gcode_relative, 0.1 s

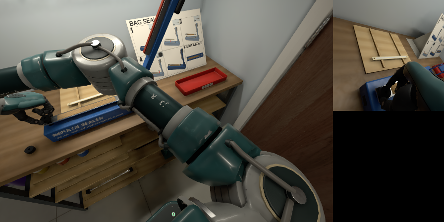R 594 107 100, 0 0 -100, 56 -83 0, 10, tips 15 30 124, 15 66 125, 7 43 71, -10 40 63, -21 39 57. Base. Camera 115 -48 470, 51 -40 -76, -62 -79 0

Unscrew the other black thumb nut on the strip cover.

G91 G1 X0.0 Y0.0 Z0.0 A0.0 B0.0 C10.9 S0.0
M100 (thumb) 0.1 1.3 -0.1
M100 (index) 0.0 -1.4 -0.2
M100 (middle) 0.0 0.0 -1.1
M100 (ring) 0.0 0.0 -1.1
M100 (little) 0.1 0.0 -1.4
